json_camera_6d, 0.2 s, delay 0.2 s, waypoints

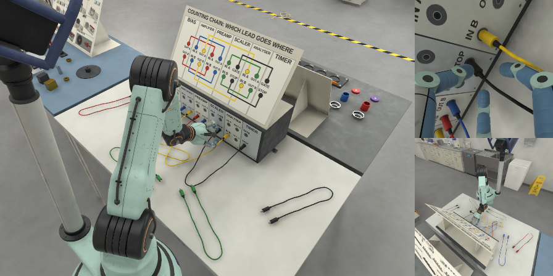R 25 -16 1214, 61 1 79, -44 84 33, 39, tips 0 -23 147, 25 17 148, -26 15 148. Base. Camera 925, 0 -69 -72
{"arm": {"position": [0.025, -0.016, 1.214], "rotation": [0.659, 0.548, -0.515, -0.438, 0.836, 0.329], "gripper": 0.039, "thumb": [0.000, -0.023, 0.147], "index": [0.025, 0.017, 0.148], "middle": [-0.026, 0.015, 0.148]}, "base": [0.000, 0.000, 0.000]}

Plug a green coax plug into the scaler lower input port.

{"arm": {"position": [0.020, -0.019, 1.204], "rotation": [0.658, 0.548, -0.516, -0.439, 0.836, 0.329], "gripper": 0.031, "thumb": [0.000, -0.023, 0.147], "index": [0.021, 0.013, 0.147], "middle": [-0.021, 0.012, 0.147]}, "base": [0.000, 0.000, 0.000]}
